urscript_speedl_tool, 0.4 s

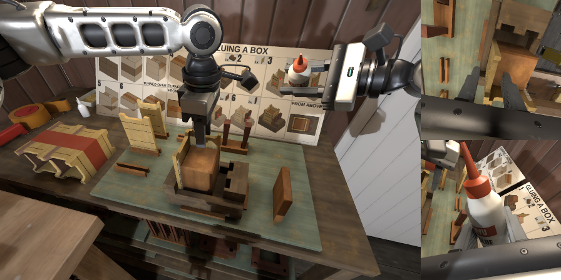R 171 165 379, -78 27 56, 25 -68 68, 39. L -15 267 312, 0 100 -1, -24 -1 -97, 35. Base. Head 14 42. Camera 430, 0 67 74, 100 0 0

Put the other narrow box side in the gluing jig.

speedl(in_tool([0.000, 0.000, 0.000, 0.00, 0.00, 0.00]), a=5) # right
rq_move(170) # right
speedl(in_tool([-0.070, -0.038, -0.106, 0.00, 0.00, 0.00]), a=5) # left
rq_move(174) # left
set_base([0.000, 0.000, 0.000])
set_head([0.00, 0.00])
